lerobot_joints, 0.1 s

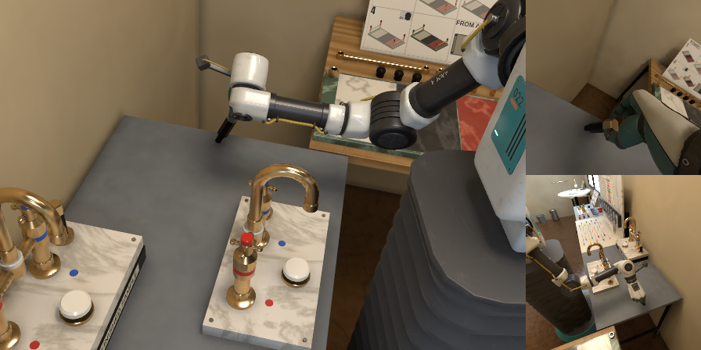R joints 15 24 80 -15 -91 98, 441 -511 105, 17 -3 -98, -20 -98 0, 10, tips 14 30 124, 15 65 125, 6 44 65, -10 42 59, -21 40 53. Torso joints 449. Base. Camera 454 585 938, -7 -73 -69, -100 1 8
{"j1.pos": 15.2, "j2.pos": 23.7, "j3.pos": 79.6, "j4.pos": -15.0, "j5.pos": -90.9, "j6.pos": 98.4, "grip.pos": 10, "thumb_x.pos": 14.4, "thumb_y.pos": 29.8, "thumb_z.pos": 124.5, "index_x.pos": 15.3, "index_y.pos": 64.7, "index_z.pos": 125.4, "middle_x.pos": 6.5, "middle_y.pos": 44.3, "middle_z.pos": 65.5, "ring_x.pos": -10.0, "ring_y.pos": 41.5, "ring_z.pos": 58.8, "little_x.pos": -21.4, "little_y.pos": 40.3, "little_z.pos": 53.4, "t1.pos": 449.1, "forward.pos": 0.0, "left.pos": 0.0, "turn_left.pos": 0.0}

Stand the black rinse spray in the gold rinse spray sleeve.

{"j1.pos": 14.6, "j2.pos": 23.8, "j3.pos": 80.6, "j4.pos": -15.2, "j5.pos": -90.7, "j6.pos": 98.4, "grip.pos": 0, "thumb_x.pos": 14.4, "thumb_y.pos": 34.7, "thumb_z.pos": 123.5, "index_x.pos": 15.4, "index_y.pos": 59.1, "index_z.pos": 124.0, "middle_x.pos": 6.4, "middle_y.pos": 44.6, "middle_z.pos": 65.1, "ring_x.pos": -10.1, "ring_y.pos": 41.6, "ring_z.pos": 58.7, "little_x.pos": -21.0, "little_y.pos": 40.4, "little_z.pos": 53.5, "t1.pos": 449.1, "forward.pos": 0.0, "left.pos": 0.0, "turn_left.pos": 0.0}
